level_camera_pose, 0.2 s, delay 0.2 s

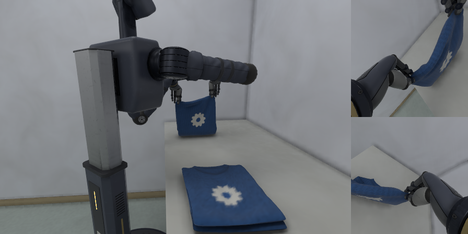R 242 150 1241, 0 100 9, 5 -9 100, 0, tips 14 37 124, 22 51 126, 2 51 126, -13 47 122, -27 49 109. L 18 186 1218, 3 100 9, -27 9 -96, 2, tips 16 -35 125, 22 -53 126, 4 -52 126, -13 -47 122, -28 -48 109. Base. Camera 447, 0 23 97, 100 2 0
R561538560500600509505491600000t500500500i500500500m500500500r500500500l500500500 L505546554503600509473509404002t500500500i500500500m500500500r500500500l500500500 B500500500

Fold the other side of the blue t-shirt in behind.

R560537561501599516505484599000t506538480i496476488m504487492 L504544555504599513471514405000t504462481i496525488m501512494r500499500
